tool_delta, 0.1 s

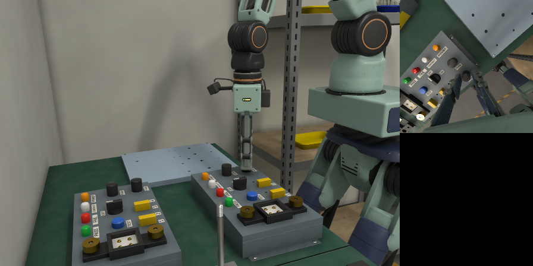R 103 284 751, 0 100 0, 16 0 99, 30. Base. Camera 348, -1 28 96, 100 3 0

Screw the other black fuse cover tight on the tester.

R500500500500500459499 B500500500
